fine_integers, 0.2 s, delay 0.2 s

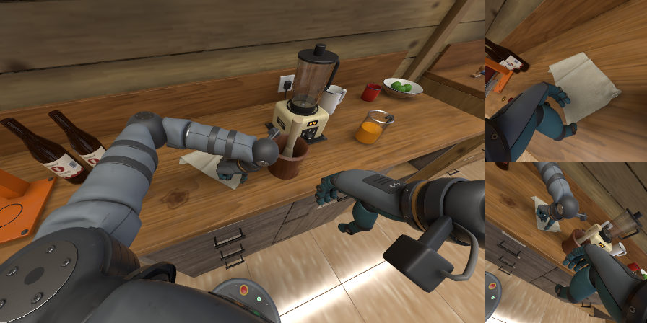R 318 -72 186, 0 0 -100, 71 71 0, 44, tips 15 18 124, 21 76 125, 4 76 125, -12 77 122, -27 79 109. L 402 194 37, 3 -1 -100, -11 -99 1, 42, tips 15 -18 124, 24 -75 126, 7 -75 125, -10 -40 66, -21 -39 59. Camera 124 33 493, 59 28 -76, 43 -90 0
31846,-7239,18579,12005,29026,0,4354,1519,1767,12382,2100,7599,12524,404,7641,12515,-1243,7731,12176,-2740,7880,10924,40212,19424,3747,31230,-1746,441,4210,1505,-1799,12435,2388,-7506,12559,653,-7511,12536,-1011,-4029,6603,-2144,-3935,5925

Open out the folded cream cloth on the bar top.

31891,-7244,18556,12005,29021,-7,4380,1532,1737,12385,2096,7595,12521,406,7661,12519,-1246,7712,12173,-2734,7864,10925,39250,19499,3210,31363,-2028,-12,4233,1515,-1808,12437,2357,-7578,12589,672,-7436,12533,-1013,-4034,6620,-2077,-3969,5843
